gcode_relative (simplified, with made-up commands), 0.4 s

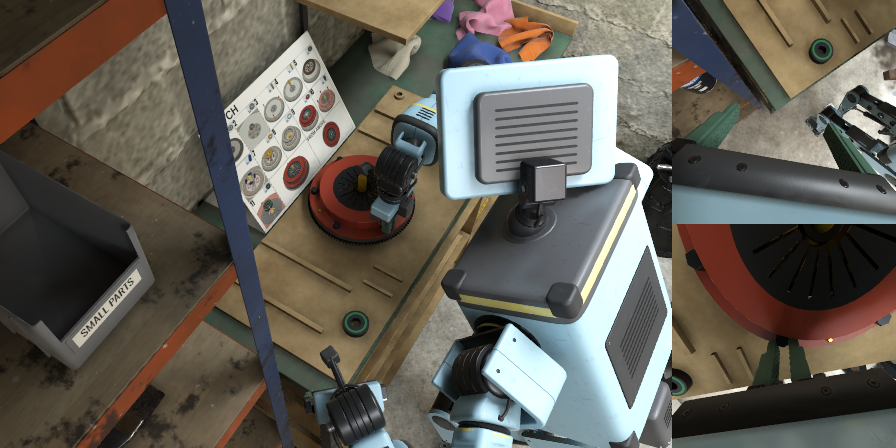R 427 -20 72, 0 0 -100, 0 -100 0, 14. L 289 398 154, 33 -35 -88, -72 -70 0, 110. Base. Camera 89 724 1237, 31 -48 -82, -84 -55 0

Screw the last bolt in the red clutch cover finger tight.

T1 G91 G1 X0.6 Y3.0 Z-0.1 A0.0 B0.0 C-29.4 S0.0
